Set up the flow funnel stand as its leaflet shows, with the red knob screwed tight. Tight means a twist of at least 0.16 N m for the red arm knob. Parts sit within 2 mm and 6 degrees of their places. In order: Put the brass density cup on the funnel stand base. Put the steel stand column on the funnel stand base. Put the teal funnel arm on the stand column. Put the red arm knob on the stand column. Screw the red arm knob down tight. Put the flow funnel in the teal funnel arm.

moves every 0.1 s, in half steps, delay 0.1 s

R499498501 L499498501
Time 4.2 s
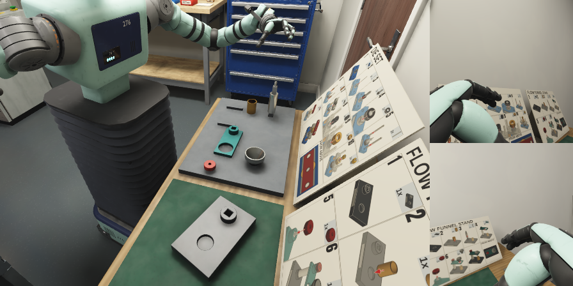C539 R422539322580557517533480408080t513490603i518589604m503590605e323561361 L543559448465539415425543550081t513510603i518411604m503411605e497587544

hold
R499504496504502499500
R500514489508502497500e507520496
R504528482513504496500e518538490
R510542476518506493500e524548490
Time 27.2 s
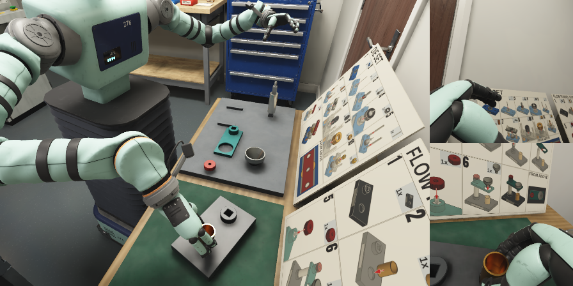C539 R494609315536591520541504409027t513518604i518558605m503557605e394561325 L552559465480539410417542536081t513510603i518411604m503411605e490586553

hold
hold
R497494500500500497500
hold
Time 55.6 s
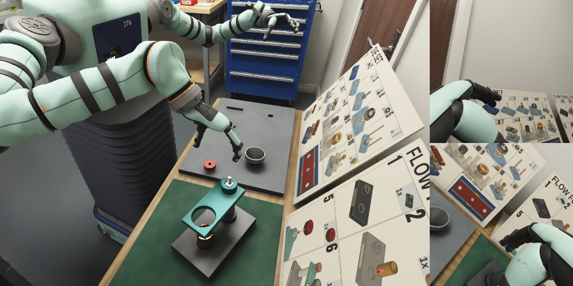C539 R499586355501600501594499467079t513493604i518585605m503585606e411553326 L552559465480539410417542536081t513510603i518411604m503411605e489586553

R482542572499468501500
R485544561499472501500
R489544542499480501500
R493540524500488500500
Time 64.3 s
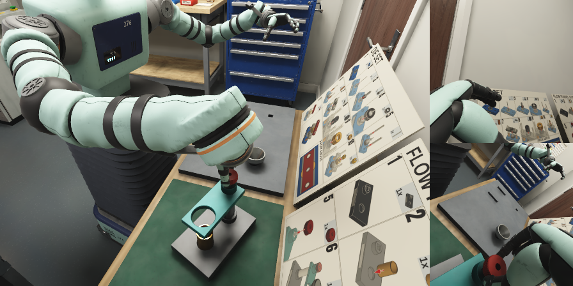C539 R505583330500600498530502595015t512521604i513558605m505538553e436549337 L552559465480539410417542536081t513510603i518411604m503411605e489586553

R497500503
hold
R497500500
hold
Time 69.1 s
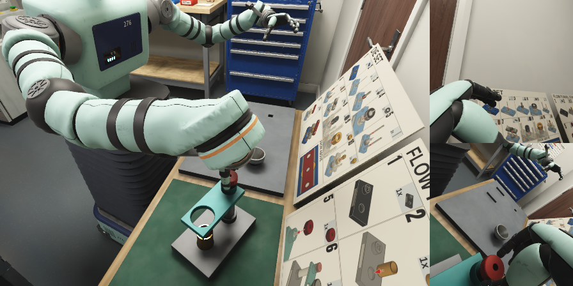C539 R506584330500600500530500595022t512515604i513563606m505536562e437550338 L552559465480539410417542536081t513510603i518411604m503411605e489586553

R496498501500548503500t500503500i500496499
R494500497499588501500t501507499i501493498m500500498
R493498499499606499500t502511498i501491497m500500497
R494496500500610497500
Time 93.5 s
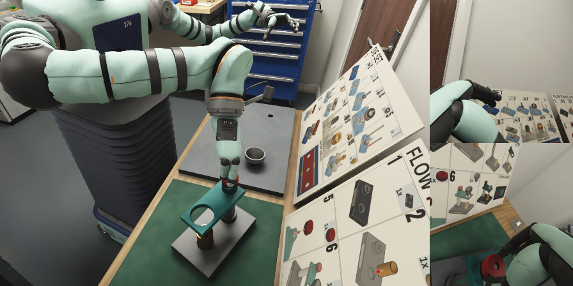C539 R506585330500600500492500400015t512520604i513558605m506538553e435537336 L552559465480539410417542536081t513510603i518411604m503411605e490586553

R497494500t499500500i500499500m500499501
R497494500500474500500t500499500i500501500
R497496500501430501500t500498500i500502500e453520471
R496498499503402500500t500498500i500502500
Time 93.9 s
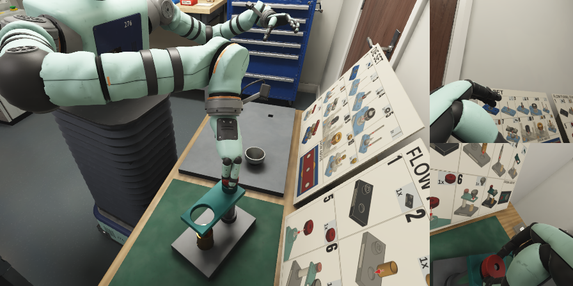C539 R506584330499600500516500401017t512518604i513559605m506537554e430538333 L552559465480539410417542536081t513510603i518411604m503411605e489586553

R496498499501392499500t500497500i501503500
R496498499500390497500
R497498500501390499500
R497498500501390499500i499501500m500499504
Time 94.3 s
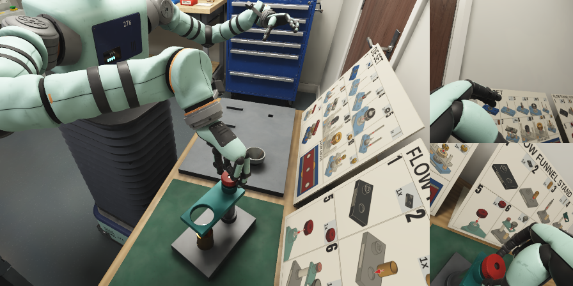C539 R506584330498600500583501444021t512516604i514562605m506537554e414545326 L551559465480539410417542536081t513510603i518411604m503411605e489586553

R497496500503390497500i499501500m500499506
R499496499503390497500t500499500i499501500m500499506
R499498499503390497500m499500505
R500498500503390500500i500501500
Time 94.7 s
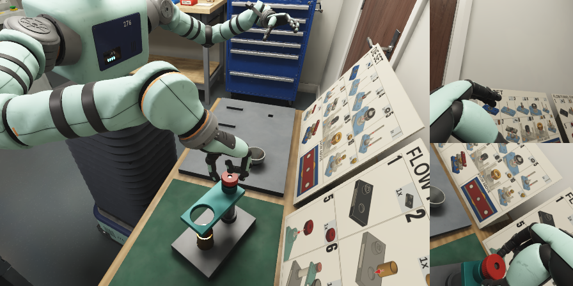C539 R506584330499600499597501524022t512515604i513563605m506536560e412550326 L552559465480539410417542536081t513510603i518411604m503411605e489586553

R499496501503390500500
R499496504501390499500
R499498504501390499500m500500501
R497496503500414500500
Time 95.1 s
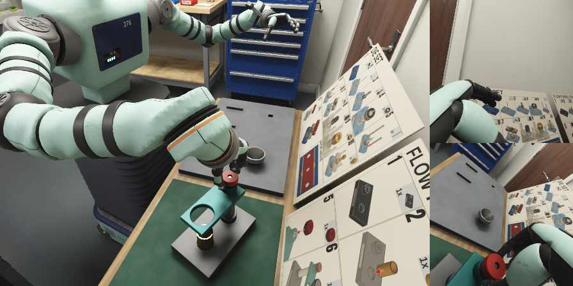C539 R506584330500600500548500588022t512515604i513564605m505536562e430551334 L552559465480539410417542536081t513510603i518411604m503411605e489586553

R497496503499460501500
R496496501499490501500
hold
hold
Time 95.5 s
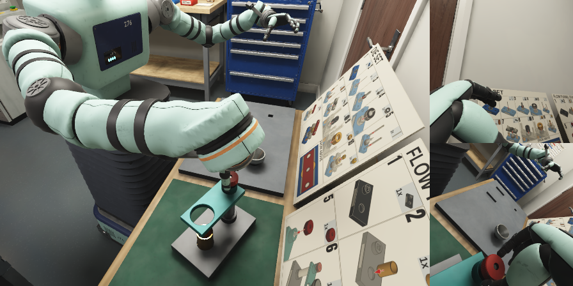C539 R506584330500600500531500595022t512515604i513564605m505536562e436550338 L552559465480539410417542536081t513510603i518411604m503411605e489586553

Rt501505500i500495500
R497498503499508501500t501511500i500489500
R497498503499546501500t501504500i500495500
R496498501499588501500t500504499i500497499m500500499
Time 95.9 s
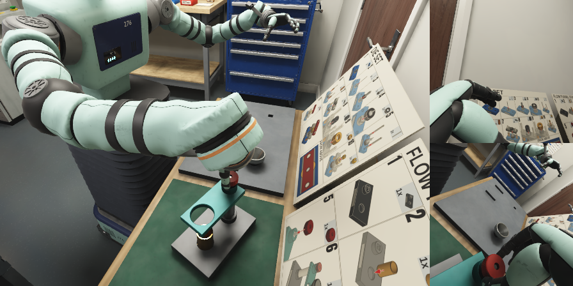C539 R506584331499600499545501589016t512519604i513559606m505536562e432551335 L552559465480539410417542536081t513510603i518411604m503411605e489586553

R494498500500606500500t502508498i501493498m500500497
R496498501500610497500t502510498i501492498
R499498501500610497500m500500497
R499498501500610497500t502510498i501491498m500500497
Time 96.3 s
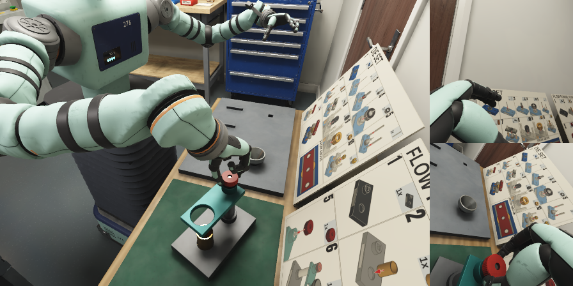C539 R506585330498600499596502529014t512521604i513558605m505536559e413550326 L551559465480539410417542536081t513510603i518411604m503411605e489586553

R499498501500610497500i501490498
R499498501500610497500m500500497
R499498501499610499500
R497498500499610499500
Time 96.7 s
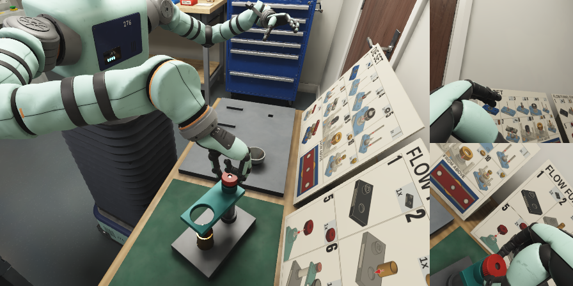C539 R506585330499600500586501449014t512521604i513558605m505536556e413544326 L552559465480539410417542536081t513510603i518411604m503411605e490586553

R497498500499612499500m501500498
R497498500497612500500
R499498499497610503500
R499496499497604503500m500501499
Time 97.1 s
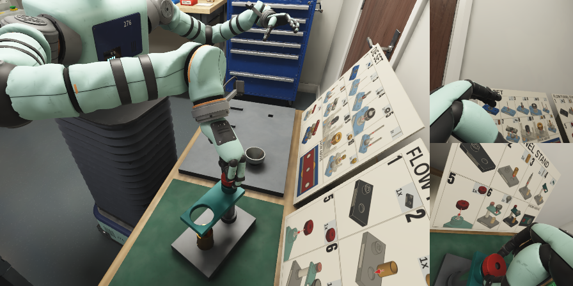C539 R506585330500600501520501402014t512521604i514558605m506536554e428539333 L552559465480539410417542536081t513510603i518411604m503411605e489586553

R497496500496564501500
R497496500497524500500
Rt502508499i500492498m500501499
Rt502504500i500495499
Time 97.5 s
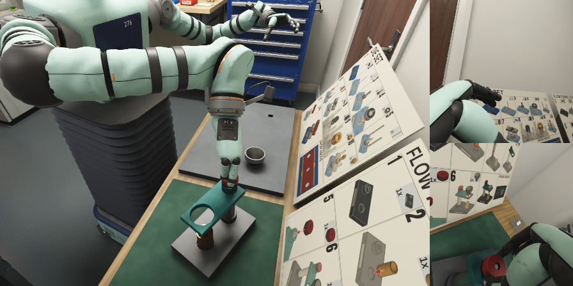C539 R506585330500600500491500400014t512521604i513558605m506537553e435536337 L552559465480539410417542536081t513510603i518411604m503411605e489586553

Rt501502500i500497500m499500500
R497496500t500501500i500499500m500500501
R497494500500492500500t500500499i501500500m500499501
R497496500500454500500t500499500i501501500
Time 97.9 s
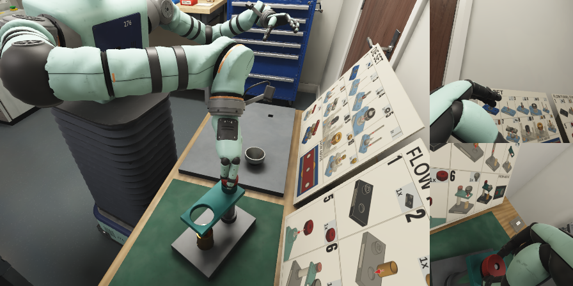C539 R506584330499600500493500400016t513519604i513559606m505537554e434536336 L552559465480539410417542536081t513510603i518411604m503411605e489586553

R497500500500412500500t500499500i501502500e439528462
R496498499501394499500t500498500i500502500
R496496499501390499500t500498500i500502500
R497498500501388499500
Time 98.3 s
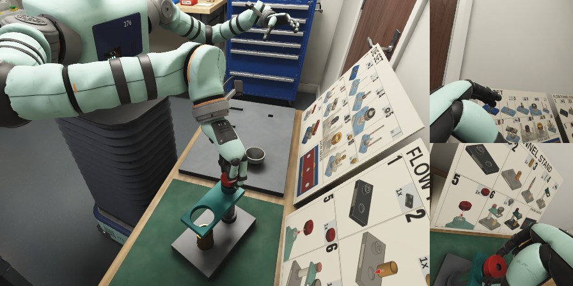C539 R506585330498600500562501421019t513518604i514562606m506537554e419542328 L551559465480539410417542536081t513510603i518411604m503411605e489586553

R497498500501388499500t500498500i500502500m500500503
R499496499501390499500t500498500i499502500m500500505
R500496500503390497500m500499506
R499496499504390499500m500500505
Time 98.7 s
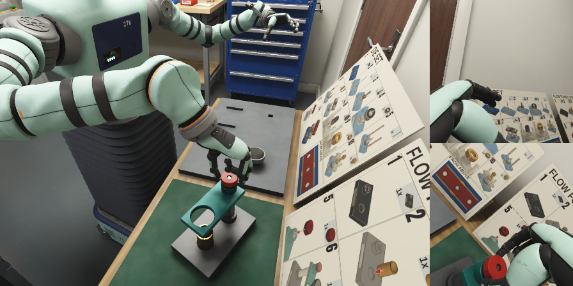C539 R506585331498600499600502493022t513516604i513564606m506536558e410547325 L552559465480539410417542536081t513510603i518411604m503411605e489586553

R499496499504390499500m500500504
R499496501503390497500
R499498501501390499500
R500496503501390501500
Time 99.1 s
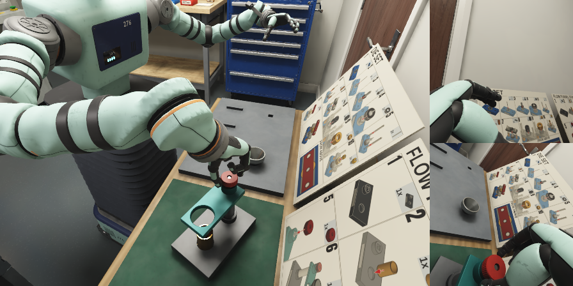C539 R506585330500600499572501569022t513515604i513564606m506536562e421552329 L552559465480539410417542536081t513510603i518411604m503411605e489586553

R499496504501398501500
R497496506500436500500
hold
R496496501499496501500
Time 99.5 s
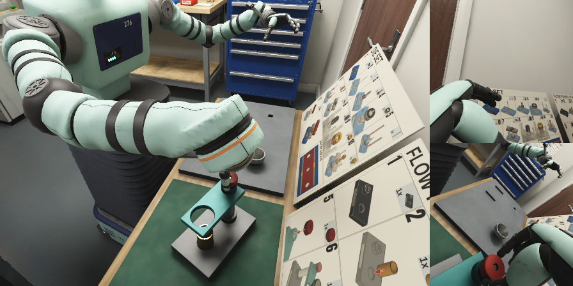C539 R506585331500600500531500595022t513515604i513564606m506536562e436549337 L552559465480539410417542536081t513510603i518411604m503411605e489586553

hold
hold
Rt500502501i500496500
R496498501500508500500t500508501i500491500
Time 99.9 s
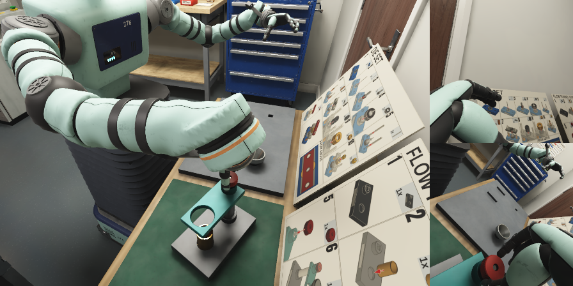C539 R506585331499600500531500595022t513515604i513564606m506536562e437549338 L552559465480539410417542536081t513510603i518411604m503411605e489586553

R494498500500548500500t500504500i500494500
R496498499499588499500t500505499i500496499m500500499
R493498499499606499500t502507498i501494498m500500497
R494496500500610497500t502510498i501492498
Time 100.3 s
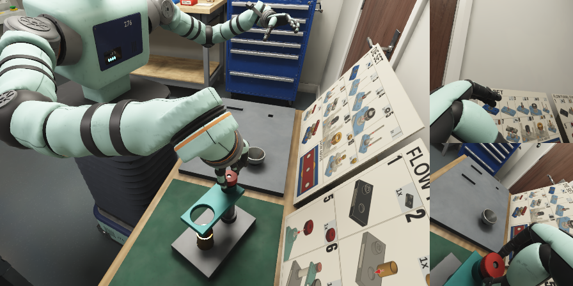C539 R506585330498600499576502565015t512519604i513558605m506537561e420552329 L552559465480539410417542537081t513510603i518411604m503411605e489586553

R499496501500610497500m500500497
R499496501501610499500t502510498i501490498m500500497
R499496501500610497500t502510498i501489498
R499496501500610497500m500500497
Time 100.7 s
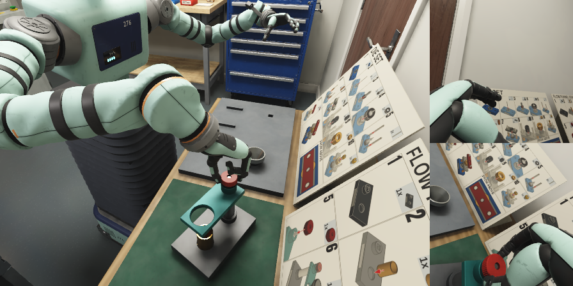C539 R506585330498600499599502488014t512520604i513558605m506537557e410546325 L552559465480539410417542536081t513510603i518411604m503411605e489586553

R499498501500610497500t502511498
R499498501499610499500
R497496500497612500500m500500498
R497496500497612500500
